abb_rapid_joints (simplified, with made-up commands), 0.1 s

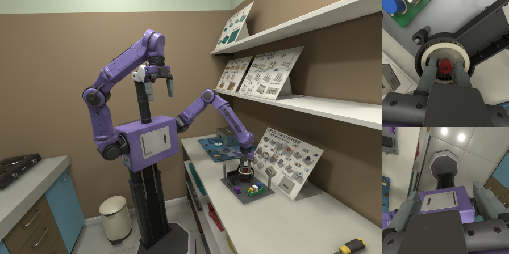R joints 169 8 52 60 59 -164 118, 351 -74 598, 0 0 -100, 0 -100 0, 94. L joints 141 21 -4 99 -8 -48 -61, 506 365 87, 0 0 -100, -95 -30 0, 31. Torso joints 785. Base. Camera 975 -497 682, -70 65 -30, 70 71 -8
T_ROB_R: MoveAbsJ [169.4,7.8,51.6,60.2,59.4,-164.1,117.8], v10, fine, tool0;
T_ROB_R: g_MoveTo 94.0;
T_ROB_L: MoveAbsJ [140.5,20.7,-4.0,98.6,-7.8,-47.5,-61.2], v10, fine, tool0;
T_ROB_L: g_MoveTo 31.3;
Set_torso [784.9];
Set_base [0.0,0.0,0.0];

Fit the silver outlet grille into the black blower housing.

T_ROB_R: MoveAbsJ [169.5,7.9,51.7,60.3,59.3,-164.0,117.8], v10, fine, tool0;
T_ROB_L: MoveAbsJ [147.7,21.3,-6.9,102.7,-7.3,-50.2,-60.6], v300, fine, tool0;
T_ROB_L: g_MoveTo 32.8;
Set_base [0.0,-0.1,0.0];
